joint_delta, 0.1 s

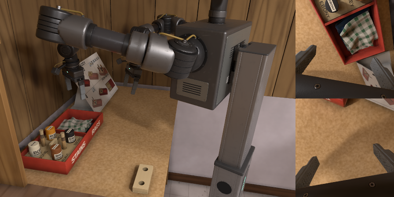R joints 92 13 -98 108 -71 -8 125, 484 -26 190, 13 21 -97, 85 -52 0, 110. L joints 107 35 -112 95 -71 13 49, 565 261 244, 4 -9 -100, 98 -20 6, 110. Torso joints 860. Base. Camera -251 913 683, 50 -76 -42, -83 -56 3

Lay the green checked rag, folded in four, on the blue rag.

done
